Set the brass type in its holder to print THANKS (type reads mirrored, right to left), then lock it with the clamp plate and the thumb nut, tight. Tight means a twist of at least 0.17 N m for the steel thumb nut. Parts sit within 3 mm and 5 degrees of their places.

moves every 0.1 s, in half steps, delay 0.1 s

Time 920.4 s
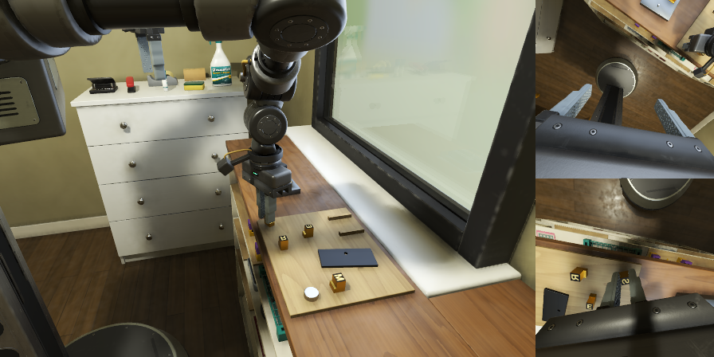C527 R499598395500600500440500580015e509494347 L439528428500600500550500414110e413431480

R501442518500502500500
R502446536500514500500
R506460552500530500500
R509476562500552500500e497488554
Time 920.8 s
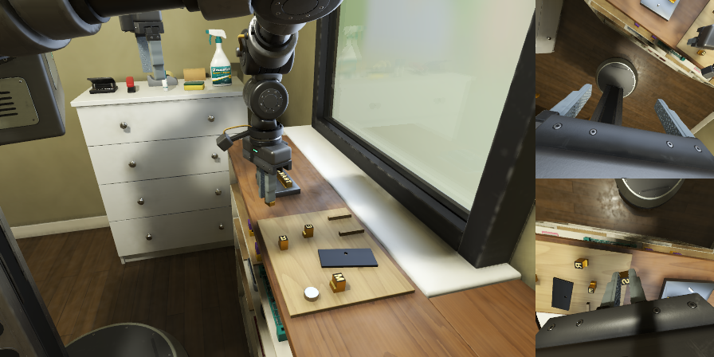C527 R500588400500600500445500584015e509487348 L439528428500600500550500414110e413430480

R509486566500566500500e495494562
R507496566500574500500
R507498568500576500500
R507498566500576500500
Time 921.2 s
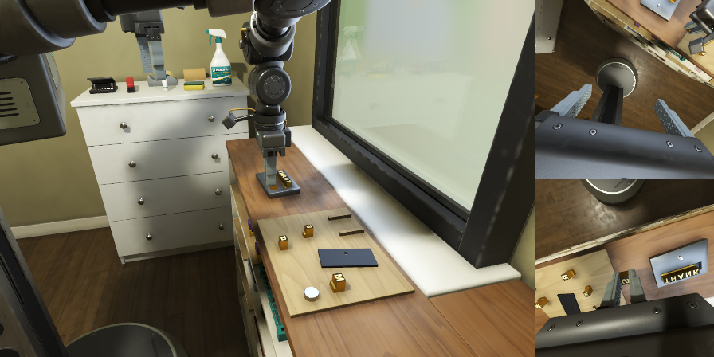C527 R501586414500600500489500599015e508486360 L439528428500600500550500414110e413431480

R507500568500574500500
R507500568500576498500
R509500570500576498500
R509500568502576500500e483514559
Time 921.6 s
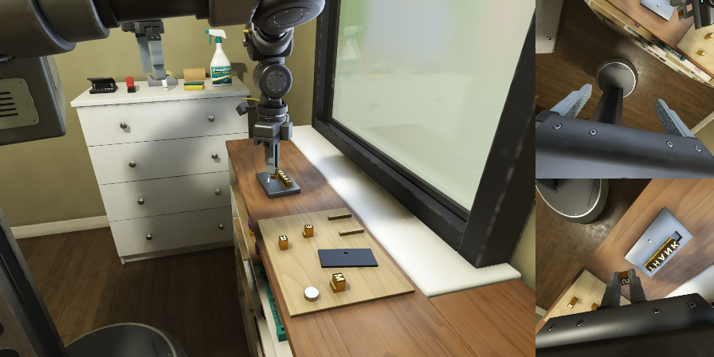C527 R503585428500600500542500591015e506490372 L439528428500600500550500414110e413431480

R507500568502576500500
R507498568500576498500e477506565
R507500566500572500500e473502567
R509502568500560500500
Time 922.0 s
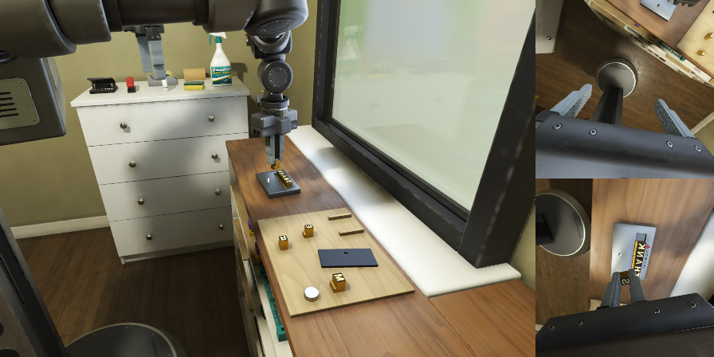C527 R504585442500600500583500556015e502493384 L439528428500600500550500414110e413431480

R509510566500544500500
R507518562500524498500
R506526552
R504528534
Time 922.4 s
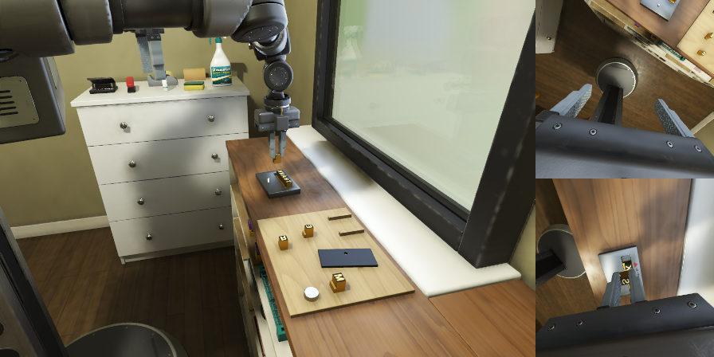C527 R506588455500600499595500532015e495496398 L439528428500600500550500414110e413430480

R501526514
R500518502
R500508500
R500504500
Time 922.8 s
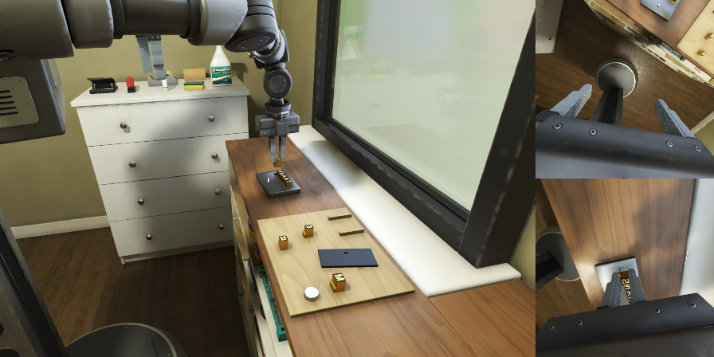C527 R506593458500600500595500532015e492500404 L439528428500600500550500414110e413430480

hold
hold
hold
hold
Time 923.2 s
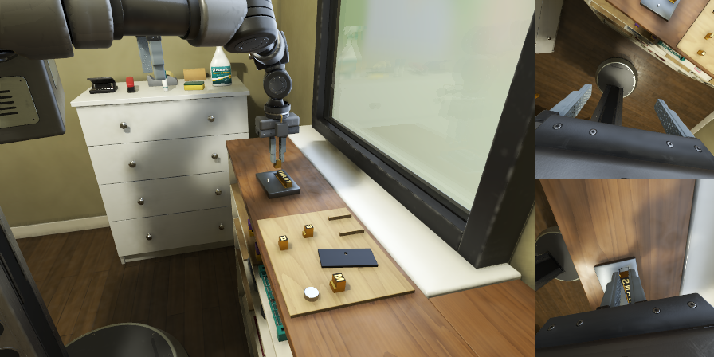C527 R506593459500600500595500532015e492501404 L439528428500600500550500414110e413430480

hold
R500502500
R498506500
R498510500
R500512500
R500512500
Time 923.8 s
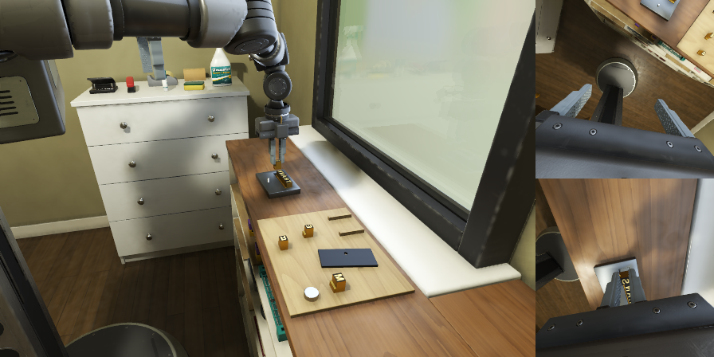C527 R506594458500600500595500532015e491501404 L439528428500600500550500414110e413430480

R500512498
R500510498
R500508496
R500508498
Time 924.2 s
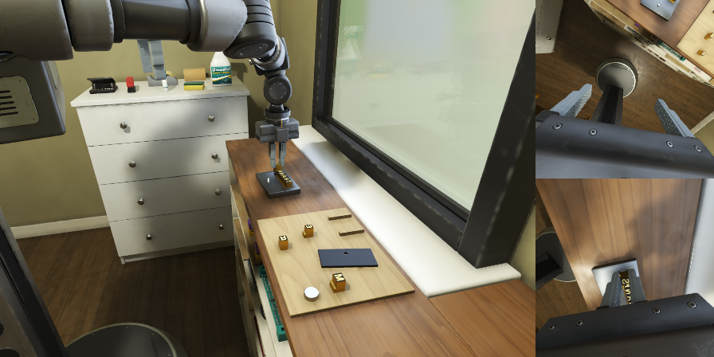C527 R506597458500600500595500532015e491503404 L439528428500600500550500414110e413430480

R500508498
R500508500
R500508498
R500510498
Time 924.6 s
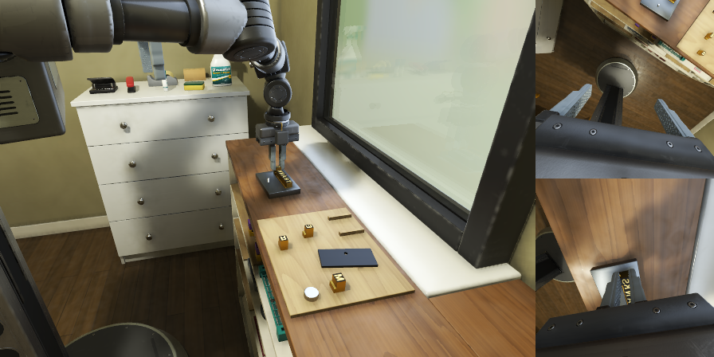C527 R506599458500600500595500532015e491504404 L439528428500600500550500414110e413430480

R500510500
hold
R500502500
R500502500
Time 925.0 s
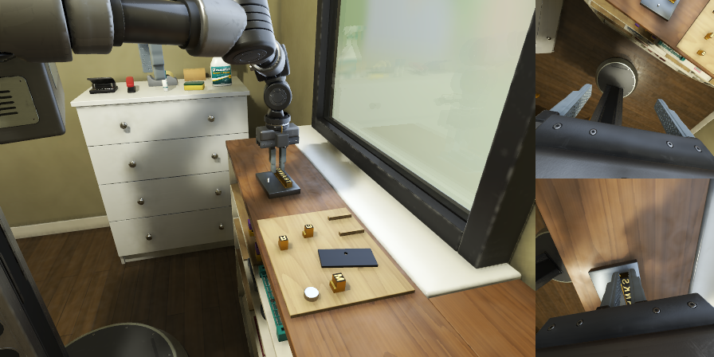C527 R506600458500600500595500532015e491506405 L439528428500600500550500414110e413430480

hold
hold
R500502500500500500514
R500502500500500500509
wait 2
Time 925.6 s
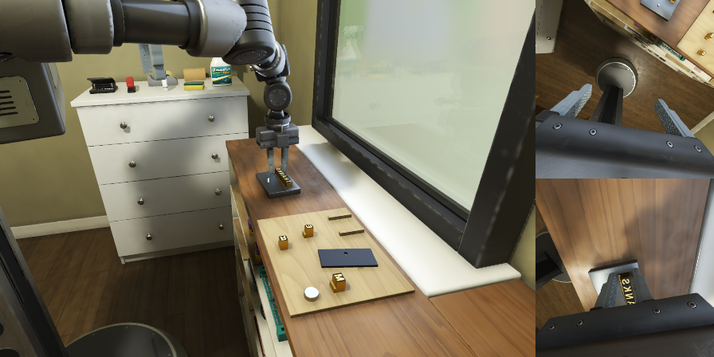C527 R506601458500600500595500532029e491506404 L439528428500600500550500414110e413430480

hold
hold
R498496500
R500484500
R502466498
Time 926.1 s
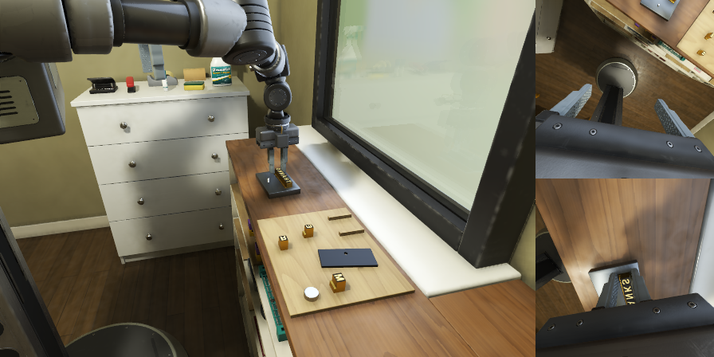C527 R506601458500600500595500532024e491506404 L439528428500600500550500414110e413430480

R505444486
R512430467500502500540
R523440431500504500540e544446426
R535464402500506502540
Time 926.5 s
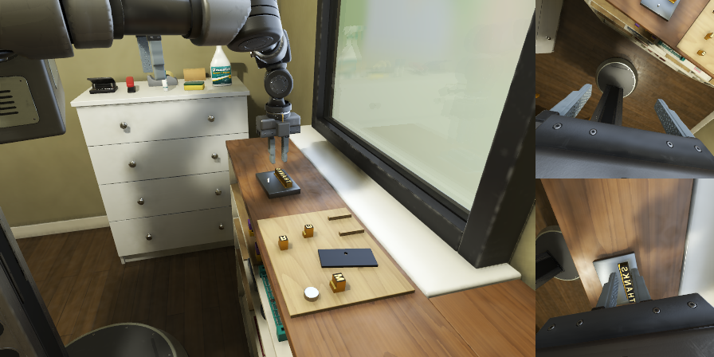C527 R508590455501600500595499532026e495499400 L439528428500600500550500414110e413430480

R539484386500510502540
R540494382500514502540
R540500382500514500540
R540500380500514500500
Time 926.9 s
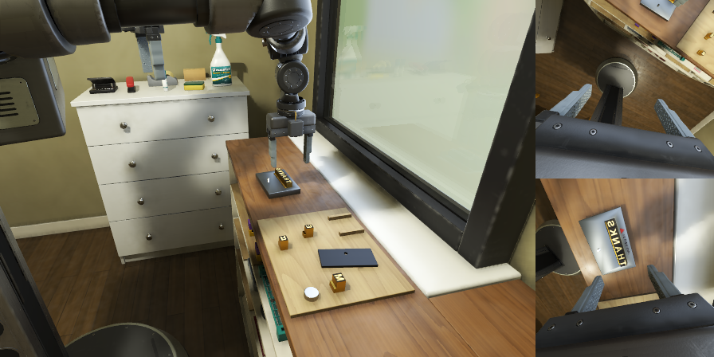C527 R515585433500600500597500525084e505493378 L439528428500600500550500414110e413431480

R538498380500514502500e517490393
R540498380500514502500
R540500382498514500500
R539502384498514500500
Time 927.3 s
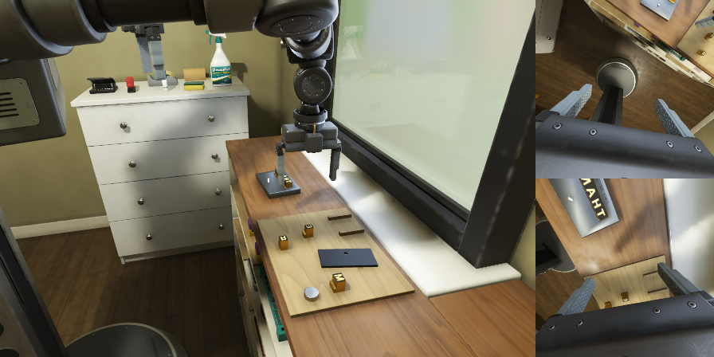C527 R524585409500600501599500515110e509492354 L439528428500600500550500414110e413431480

R542502382500514500500
R541502384500514500500
R537508390500510500500e488498419
R533518403500508500500 Le502498498
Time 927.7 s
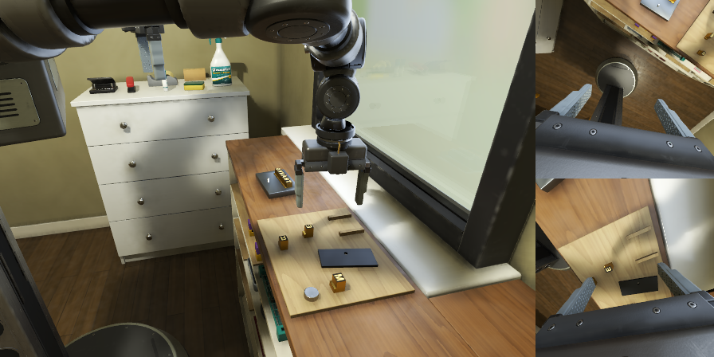C527 R532586385500600500600500506110e508493334 L439528428500600500550500414110e413431480

R525532427
R514542453
R507534480
R500528492
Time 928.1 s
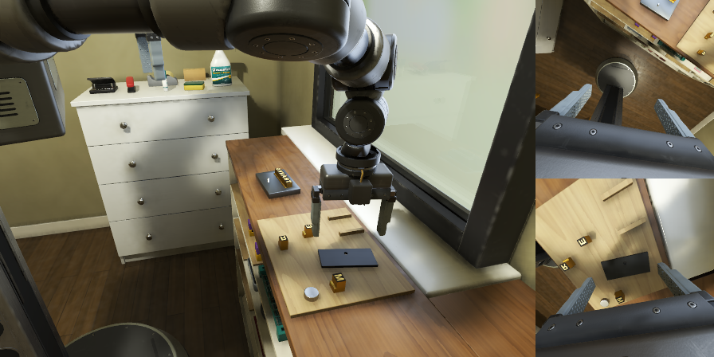C527 R537590370500600501600500502110e506496324 L439528428500600500550500414110e413430480

R500518500
R500510500
hold
hold
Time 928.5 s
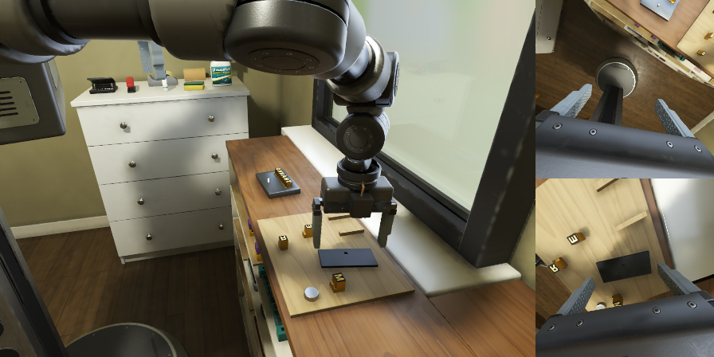C527 R538596368500600500600500502110e506498324 L439528428500600500550500414110e413430480

hold
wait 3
R498504500e502494504
R498510500e502498506 Le500500500
R500512500
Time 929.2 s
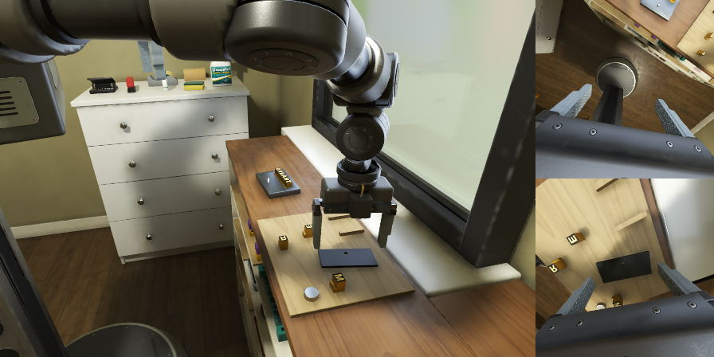C527 R538596368500600500600500502110e506498324 L439528428500600500550500414110e414430480

R500514500
R500508502
R498512500
R498512500
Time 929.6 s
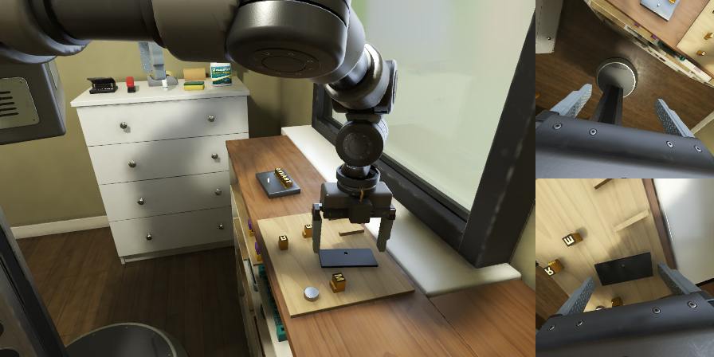C527 R538599368500600500600500502110e507499325 L439528428500600500550500414110e413430480

R500512500
R500510500
R500510500
R500510500
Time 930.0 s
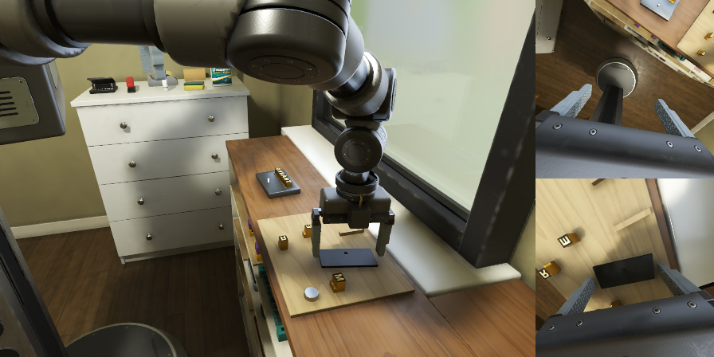C527 R538601368500600500600500502110e507500325 L439528428500600500550500414110e413430480

R500512500
R498510500
R498508500
R500504500
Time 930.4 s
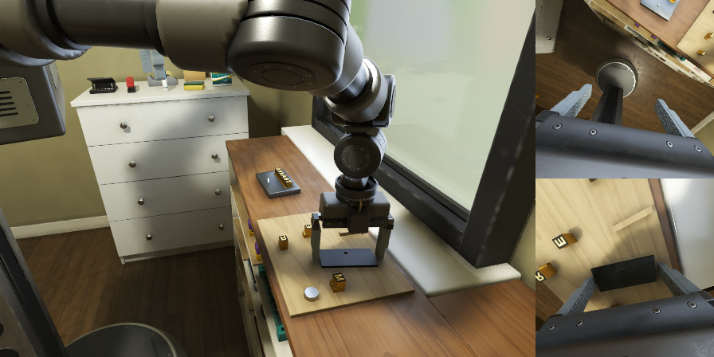C527 R538604368500600500600500502110e507502326 L439528428500600500550500414110e413430480

R500504500
hold
R500502502500500500486
R500500500
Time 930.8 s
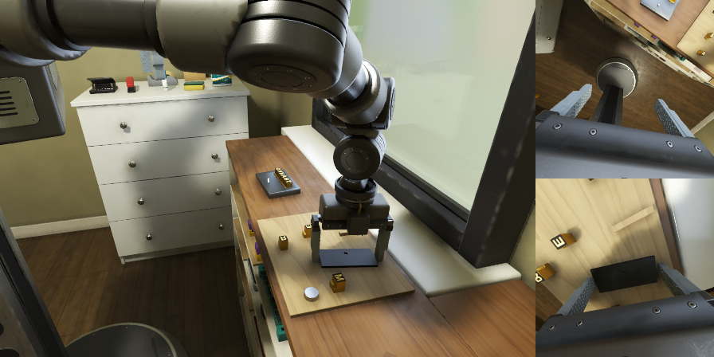C527 R538604368500600500600500502109e507502326 L439528428500600500550500414110e413430480

hold
hold
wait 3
R500484500500500500490
R500466502
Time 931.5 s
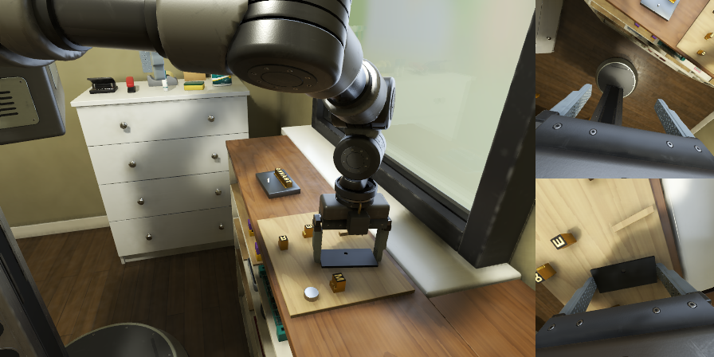C527 R538604368500600500600500502103e507502326 L439528428500600500550500414110e413430480

R498440506
R491424514500498500500
R480426539500486500500
R469448565500468500500
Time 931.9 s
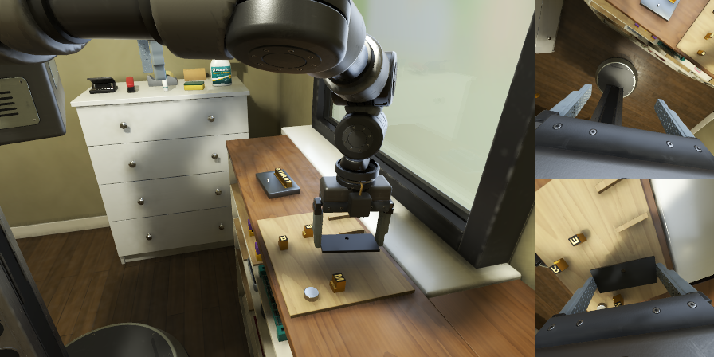C527 R537593369500600501600500503103e506496324 L439528428500600500550500414110e413430480

R462470584498448500500e511472557
R462486590498434502500e513476569
R460496592500428502500
R458498592500428500500
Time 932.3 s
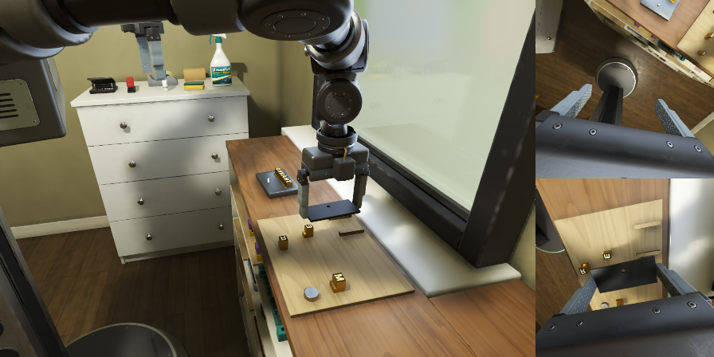C527 R530586384500600500594500535103e508491334 L439528428500600500550500414110e413431480

R456500592500426500500
R458496590502426500500
R458498592502426500500
R458498592500428500500e492484590
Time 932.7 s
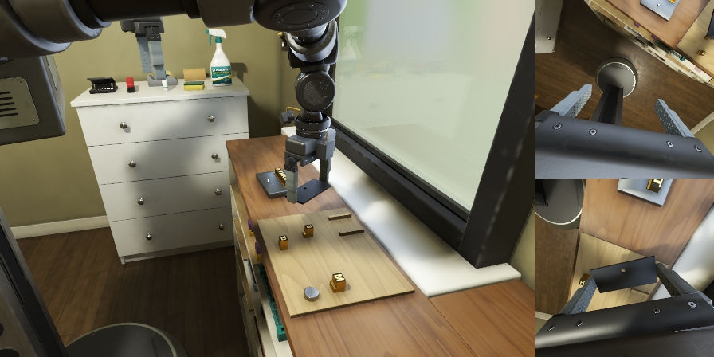C527 R521586403500600500563500578103e509489350 L439528428500600500550500414110e413430480

R458500590500428500500
R458498590500426500500
R456500590500426500500
R458504590502428500500
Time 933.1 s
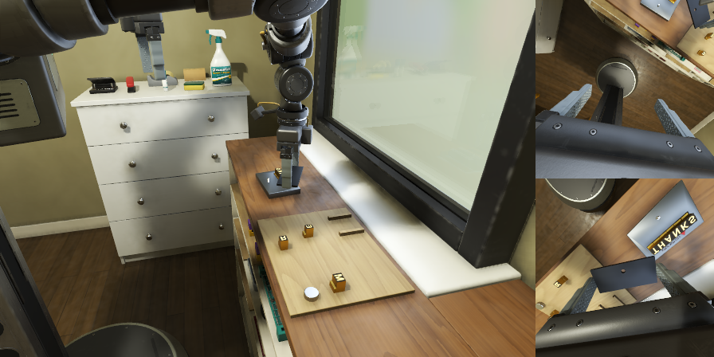C527 R512586422500600500515500599103e507487368 L439528428500600500550500414110e413431480

R460514586502442500500
R462526580500458500500
R473536557500476500500
R484538533
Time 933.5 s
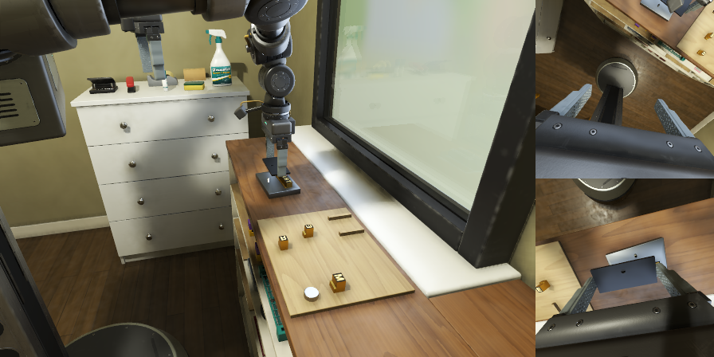C527 R504589440499600500473500596103e501489386 L439528428500600500550500414110e413431480

R495532512
R500522502
R500512500
R498506502
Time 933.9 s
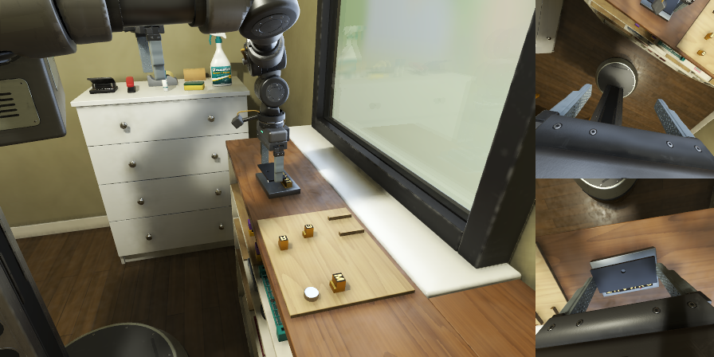C527 R502595444499600500469500595103e499494391 L439528428500600500550500414110e413431480

hold
R500500500
hold
hold
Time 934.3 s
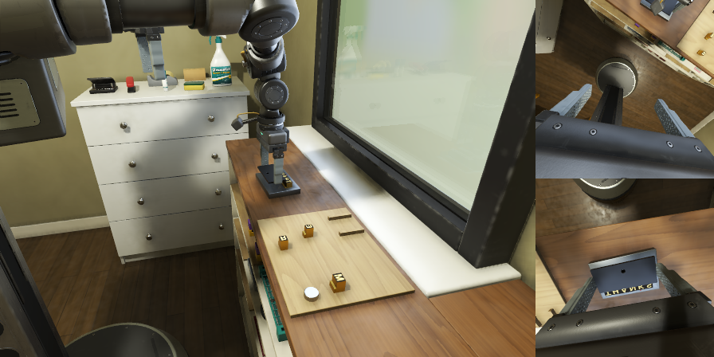C527 R502596444499600500469500595103e499495392 L439528428500600500550500414110e413431480

hold
hold
hold
R498500500
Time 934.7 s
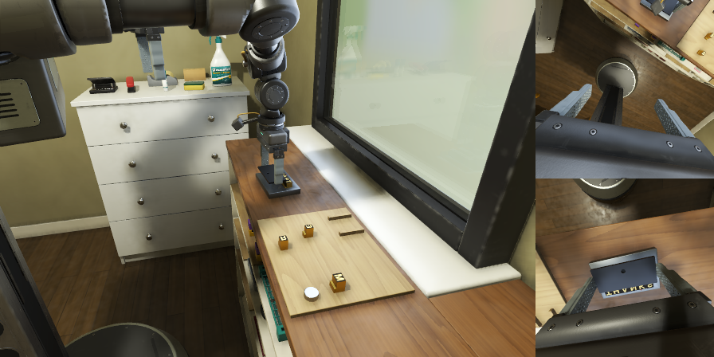C527 R502596444499600500469500595103e499495392 L439528428500600500550500414110e413431480

R498502500
R498506500
R500508500
R500508500
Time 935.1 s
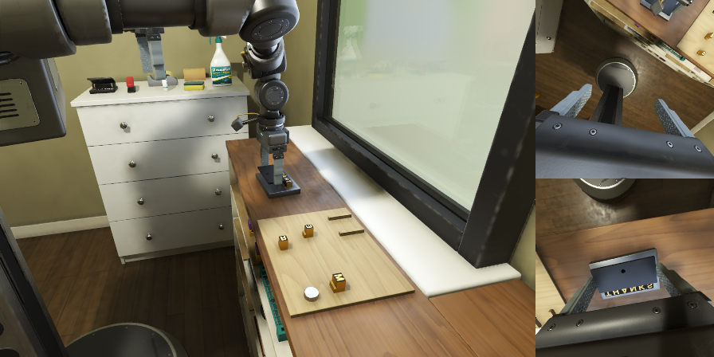C527 R502597444499600500469500595103e499495392 L439528428500600500550500414110e413431480

R502506500
R502508500
R502510500
R502510500e498500506
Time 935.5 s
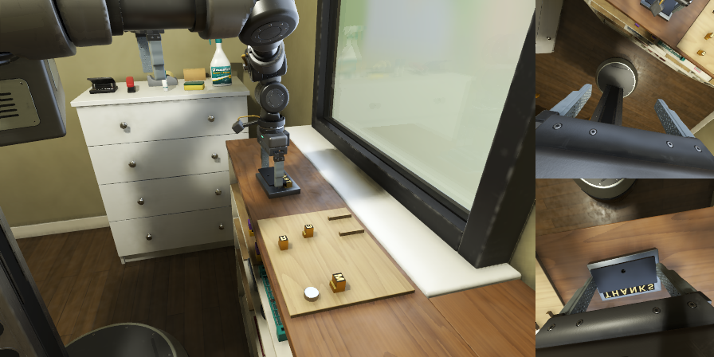C527 R502598444499600500469500595103e499496392 L439528428500600500550500414110e413431480

R500510500
R500510500
R500510500
R502506500
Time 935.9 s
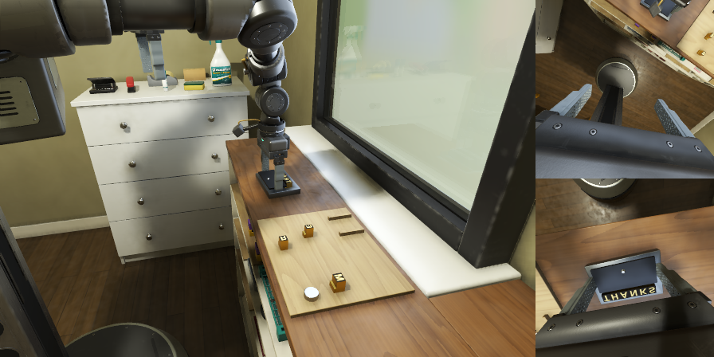C527 R502601444499600500469500595103e498497393 L439528428500600500550500414110e413430480

hold
hold
R500502500500500500514
hold
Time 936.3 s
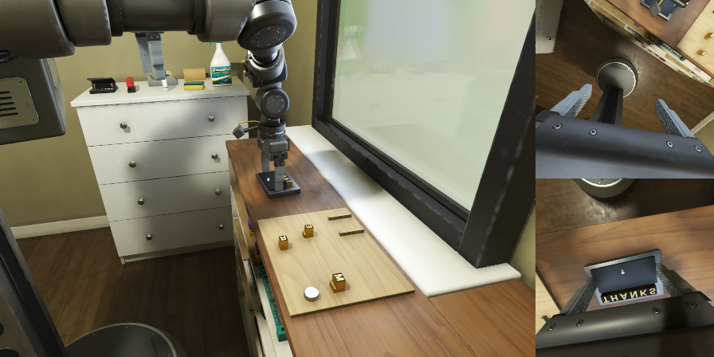C527 R502602444500600500469500595103e498498393 L439528428500600500550500414110e413430480

hold
R500502500
R500498498
R498486498
R500468498
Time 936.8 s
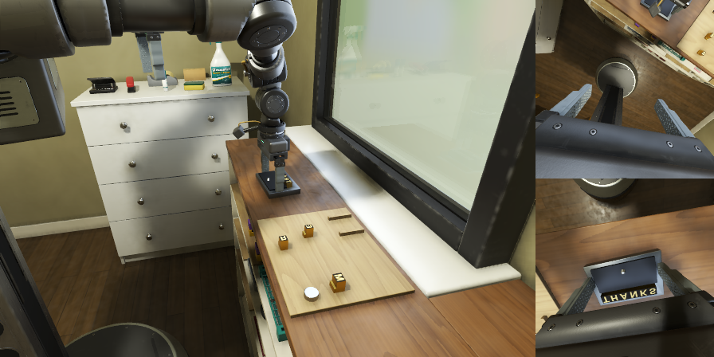C527 R502602444500600500469500595110e498498393 L439528428500600500550500414110e413430480

R500444490
R503428474500498500460
R509436436500486500460
R517456397500470500460
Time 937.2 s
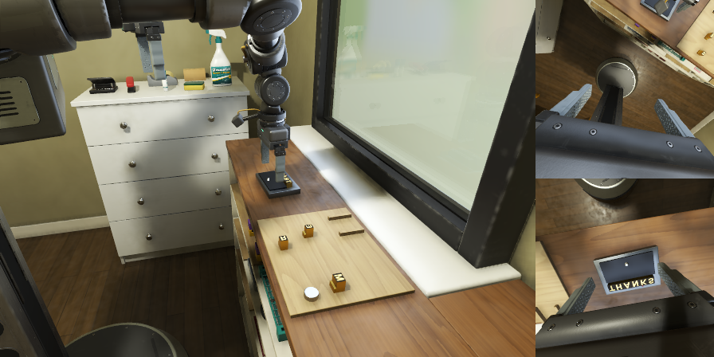C527 R502594443500600500469500595110e500490389 L439528428500600500550500414110e413430480

R520478373500452500460
R520492365500438502460
R520500367498432502500e520488379
R520500369498430500500e514504371
